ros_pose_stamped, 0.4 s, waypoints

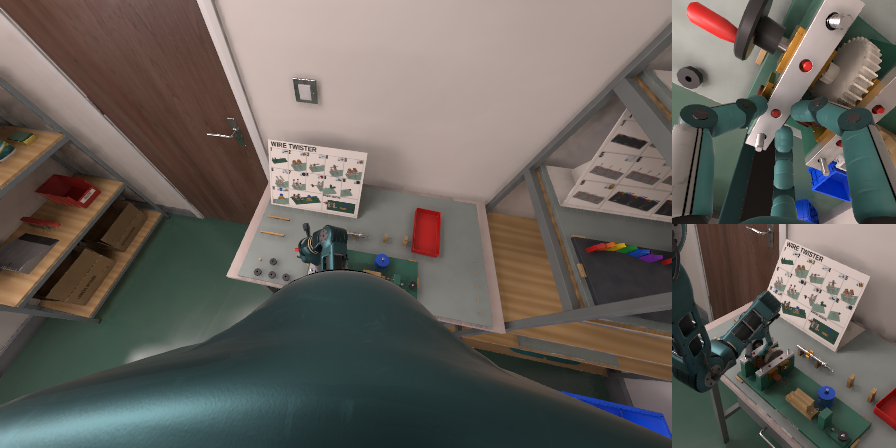R 385 98 109, -1 -1 -100, -13 -99 1, 25, tips 0 -26 152, 14 8 150, -17 10 152. Base. Camera 94 3 912, 50 3 -87, 7 -100 0
pose: {position: {x: 0.3851, y: 0.0981, z: 0.1093}, orientation: {x: 0.998, y: -0.067, z: -0.004, w: 0.003}}
gripper: {position: 0.0248}
thumb: {thumb_x: 0.0000, thumb_y: -0.0261, thumb_z: 0.1524}
index: {index_x: 0.0140, index_y: 0.0081, index_z: 0.1502}
middle: {middle_x: -0.0172, middle_y: 0.0099, middle_z: 0.1523}
base: {forward: 0.0000, left: 0.0000, turn_left: 0.000}

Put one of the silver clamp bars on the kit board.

pose: {position: {x: 0.3881, y: 0.1004, z: 0.1069}, orientation: {x: 0.998, y: -0.064, z: -0.001, w: 0.001}}
gripper: {position: 0.0258}
thumb: {thumb_x: 0.0000, thumb_y: -0.0274, thumb_z: 0.1525}
index: {index_x: 0.0150, index_y: 0.0086, index_z: 0.1501}
middle: {middle_x: -0.0182, middle_y: 0.0104, middle_z: 0.1523}
base: {forward: 0.0000, left: -0.0001, turn_left: 0.000}
